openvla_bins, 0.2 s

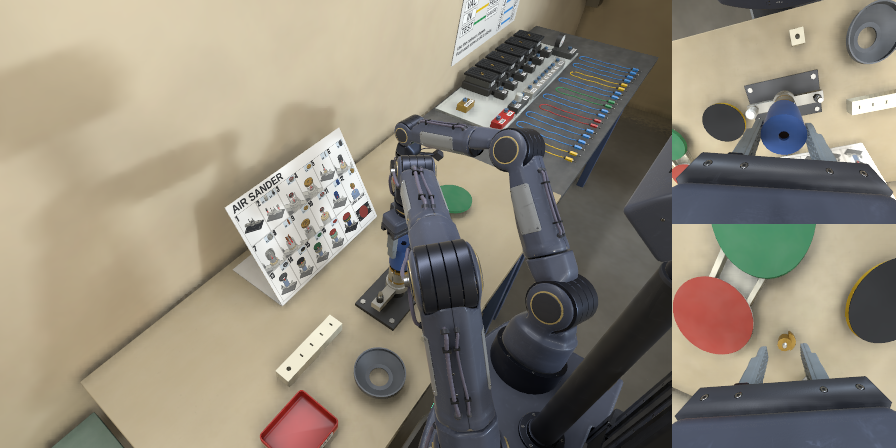R 205 -100 1357, 1 69 72, 2 72 -69, 46. L 159 53 1038, 1 70 72, -84 40 -38, 58. Base. Camera 969, -1 -70 -72

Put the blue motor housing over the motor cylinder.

128 128 128 128 128 128 107 127 129 128 128 128 128 107 128 128 128
